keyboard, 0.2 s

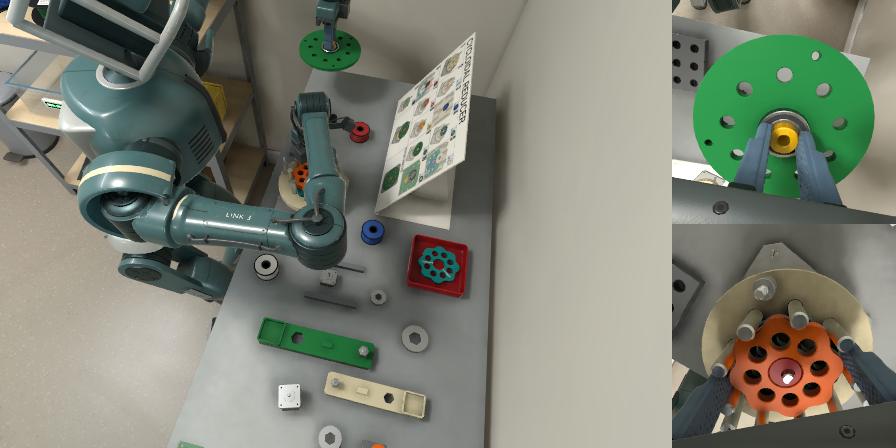R -28 789 606, 0 100 0, 61 0 -80, 96. L 6 678 958, 0 100 -1, 25 1 97, 23. Base. Camera 883, 3 86 51, 100 -3 0

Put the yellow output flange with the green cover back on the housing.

R> r1 z14 L> x9
